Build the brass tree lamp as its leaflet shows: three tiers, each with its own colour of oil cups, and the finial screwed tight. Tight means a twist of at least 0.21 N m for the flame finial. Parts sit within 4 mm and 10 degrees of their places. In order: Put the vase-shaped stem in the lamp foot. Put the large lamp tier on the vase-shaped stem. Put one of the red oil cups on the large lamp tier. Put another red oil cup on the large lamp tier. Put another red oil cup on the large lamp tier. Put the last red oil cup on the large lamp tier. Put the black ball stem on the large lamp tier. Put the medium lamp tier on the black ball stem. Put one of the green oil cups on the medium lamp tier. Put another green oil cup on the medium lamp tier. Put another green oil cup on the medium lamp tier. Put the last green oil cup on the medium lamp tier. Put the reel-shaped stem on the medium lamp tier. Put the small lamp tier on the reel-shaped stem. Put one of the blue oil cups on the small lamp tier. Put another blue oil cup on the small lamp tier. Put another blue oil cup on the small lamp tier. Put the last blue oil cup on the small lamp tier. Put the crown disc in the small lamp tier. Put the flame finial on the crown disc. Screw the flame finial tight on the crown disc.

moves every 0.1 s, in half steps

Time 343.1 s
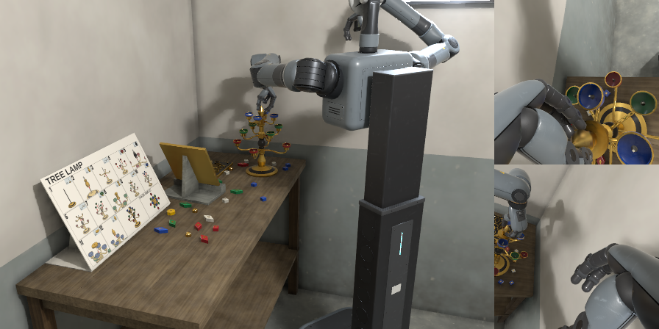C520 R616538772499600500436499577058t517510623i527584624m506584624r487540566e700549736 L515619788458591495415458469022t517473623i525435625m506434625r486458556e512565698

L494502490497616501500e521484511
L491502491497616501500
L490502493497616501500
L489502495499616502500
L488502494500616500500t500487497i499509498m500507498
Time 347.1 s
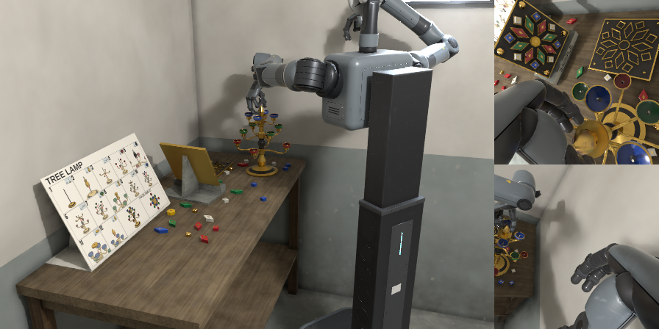C520 R616538772499600500436499577058t517510623i527584624m506584624r487540566e700549736 L512618788537590522567458561038t516481623i526426625m506426625r487460566e518566701

L505506491498392499500t500488500i499513500m500512500
L505506494500432500500t500489500i499506500m500506500
Lt500497500i499506499m500503499
Lt501496499m500504499
L500502500498500499500t502489497i499507498m500507497r500500497
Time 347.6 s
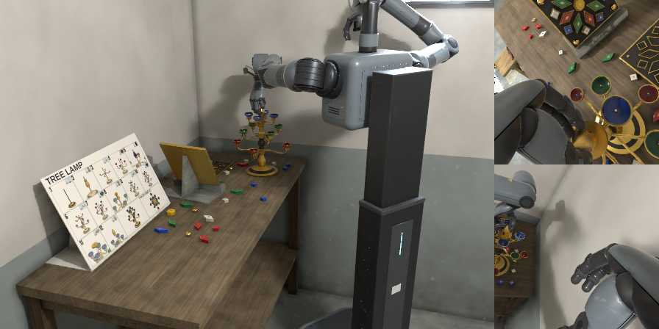C520 R616538772499600500436499577058t517510623i527584624m506584624r487540566e700549736 L512619787525590535537458583023t516474624i525435625m506434625r487460566e521566702

Lt503482494i499509497m500509496
Lr500500497
L500500500500508500500t503481495i499509498m500511497r500500497
L498500504502548501500t503482495r500500497
L496500507502592501500r500500497
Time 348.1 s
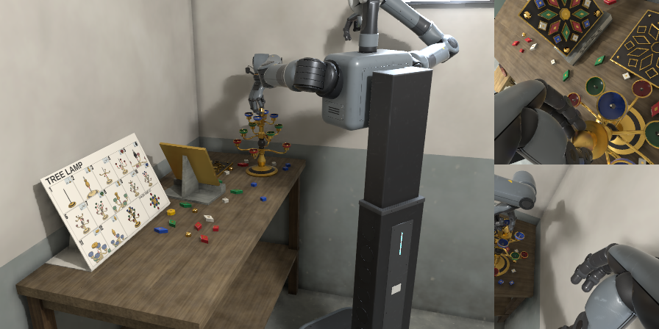C520 R616538772499600500436499577058t517510623i527584624m506584624r487540566e700549736 L512619787532590528556458572022t517473623i525435625m506435625r487460561e521566702

L497502510502612501500
L499502511500616500500t500482495i499510497r500499497e477494488
L501502512500616500500e478490491
L503502511501616498500
L507502508501616498500m500509496r500499498
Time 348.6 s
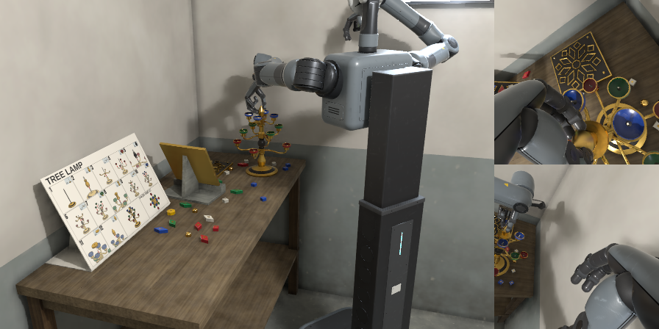C520 R616538772499600500436499577058t517510623i527584624m506584624r487540566e700549736 L512619789540590484589458484022t518473623i525436625m506435625r487459558e516565700

L508502506501616498500
L509502505501616498500
L511502501501616498500
L512502499501616498500e483498489
L511502497501616498500e485492494
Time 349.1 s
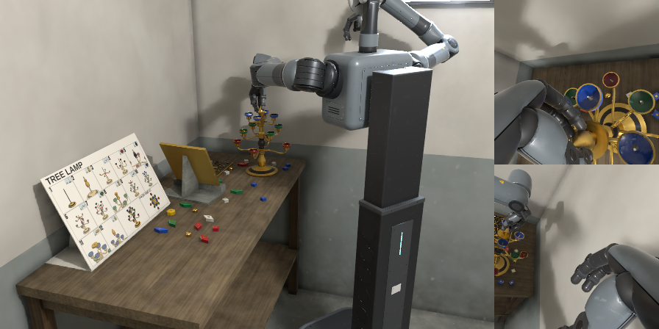C520 R616538772499600500436499577058t517510623i527584624m506584624r487540566e700549736 L514619790504590457527458413022t517473623i525435625m506435625r486458556e512565698

L510502494500616500500
L508502493498616499500
L505502491498614499500
L504502488498616499500
L502502487498616499500t499482495m500510495r500499500
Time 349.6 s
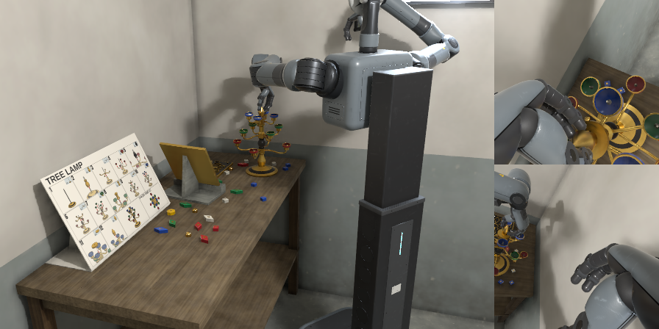C520 R616538772499600500436499577058t517510623i527584624m506584624r487540566e700549736 L515619789464590477436458436022t517473623i525435625m506435625r486458556e512565698

L499502488498614499500
L497502489498616499500
L494502490498616499500
L491502491498614499500e522490514
L490502493497616501500e523486512
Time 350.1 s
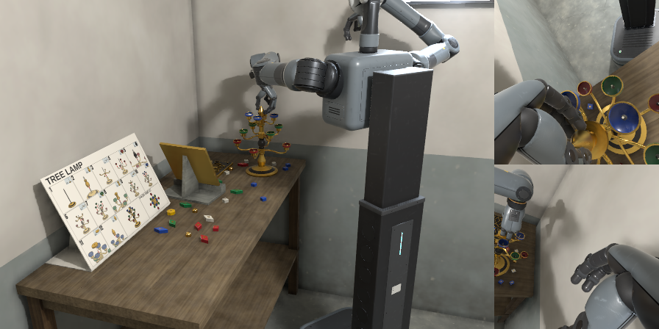C520 R616538772499600500436499577058t517510623i527584624m506584624r487540566e700549736 L515619787463591521413458527022t516473623i525435625m506434625r486457556e515564700

L489502495499616502500e521488511
L487502495499616502500t500487497i500507498m500509497e520492510
L487504498499616502500t500496499i500502499m500503499e520496510
L489504499499606502500t500501500i500499500m500499500e513498509
L493502501500566500500t500501500i500499500
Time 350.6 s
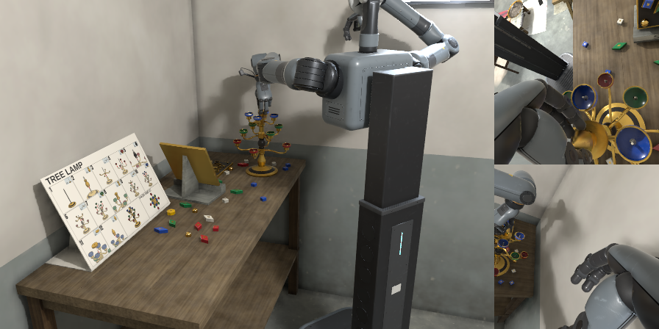C520 R616538772499600500436499577058t517510623i527584624m506584624r487540566e700549736 L513619787498590543478458588024t516474623i525434625m506434625r486457556e519562702

L497502501500524500500t500501500i500498500m500497500
Lt500502500i500498500m500497500
Lt500506500i501493500m500494500r500501502
Lt501509500i501490500m500493500r500501505
L500500500t501506500i501493500r500501505
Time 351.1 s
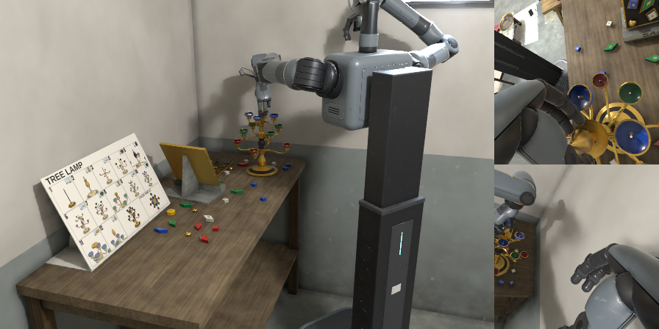C520 R616538772499600500436499577058t517510623i527584624m506584624r487540566e700549736 L513620787500590543482458589040t516481623i526425625m506426625r487458560e519562702

Lt501502500i500498500r500501505
L500498500500494500500r500501505
L504492502500458500500r500501504
L508488502500418500500r500501503
L510490503500402500500
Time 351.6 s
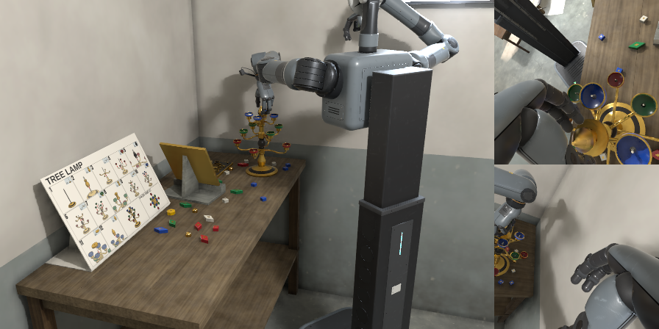C520 R616538772499600500436499577058t517510623i527584624m506584624r487540566e700549736 L514618787483590539449458575041t517482623i526424625m506424625r487460566e519562702

L507496504500400500500e488498496
L504500505500400500500
L504498506500400500500
L505500507501400498500
L503498508501400498500
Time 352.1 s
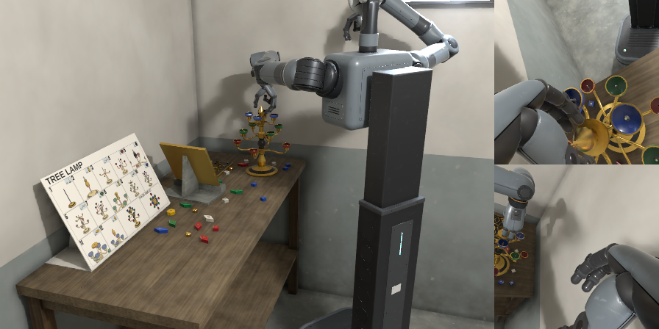C520 R616538772499600500436499577058t517510623i527584624m506584624r487540566e700549736 L514618788458590509409458502041t517482623i526425625m506424625r487460566e516563700

L501500507500400500500e482500491
L500500509500400500500
L498502508501400498500
L496506507501400498500t500497500i500504500m500503500
L495508506500400500500t500492500i499509500m500509500
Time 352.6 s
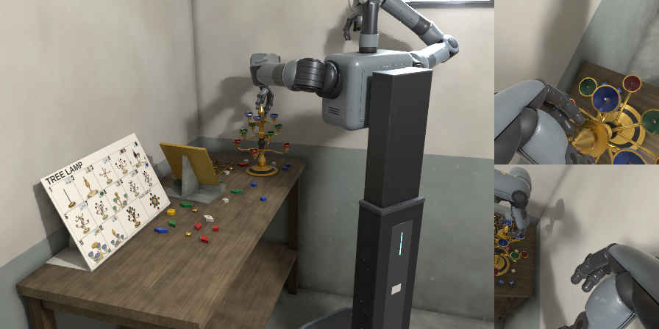C520 R616538772499600500436499577058t517510623i527584624m506584624r487540566e700549736 L514619789469590471445458428038t517481623i526427625m506426625r487460566e512564698

L493508505502406501500t500488500i499512500m500513500e489502495
L496506503502442501500t500490500i499506500m500506500e492496498
Lt500497500i500500499m500503499
L498502499500498500500t501497499i500504499m500503499
L498502499t501491497i499508498m500507497r500500498
